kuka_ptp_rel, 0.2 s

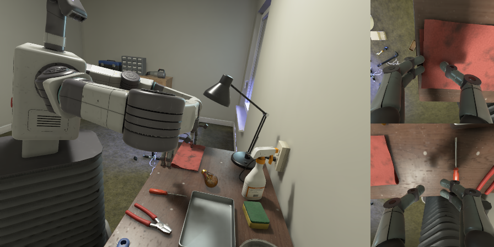R joints 113 74 -114 123 -94 78 5, 410 -282 863, 1 0 -100, -71 -70 0, 30, tips 0 -24 146, 12 23 147, -12 23 146. L joints 92 -10 -116 20 -68 71 -107, 705 -48 780, 3 -4 -100, -72 -70 0, 30, tips 0 24 145, 12 -23 146, -12 -23 146. Torso joints 204. Camera 49 -885 1297, 54 77 -35, 83 -54 9

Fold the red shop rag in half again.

R: GRIP(30.1)
L: GRIP(22.3)
L: SET_thumb({thumb_x 0.0, thumb_y -5.0, thumb_z 0.2})
L: SET_index({index_x 0.0, index_y 4.2, index_z 0.0})
L: SET_middle({middle_x 0.0, middle_y 4.0, middle_z -0.1})
